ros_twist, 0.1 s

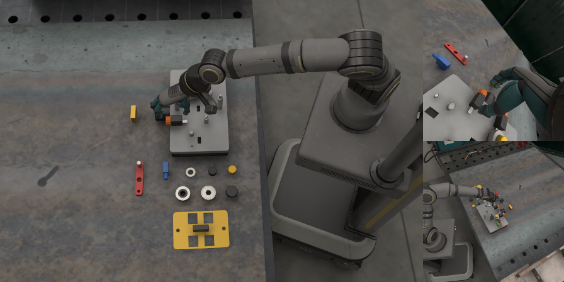R 514 236 107, 0 0 -100, 92 39 0, 53, tips 12 7 104, 20 72 105, 5 72 105. Base. Camera 216 764 1215, 14 -40 -91, -93 -36 1

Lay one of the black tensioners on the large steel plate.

twist: {linear: {x: 0.000, y: 0.000, z: -0.071}, angular: {x: 0.00, y: 0.00, z: 0.00}}
gripper: {position: 0.053}
thumb: {thumb_x: 0.000, thumb_y: 0.000, thumb_z: 0.000}
index: {index_x: 0.000, index_y: 0.000, index_z: 0.000}
middle: {middle_x: 0.000, middle_y: 0.000, middle_z: 0.000}
cmd_vel: {linear: {x: 0.000, y: 0.000}, angular: {z: 0.00}}
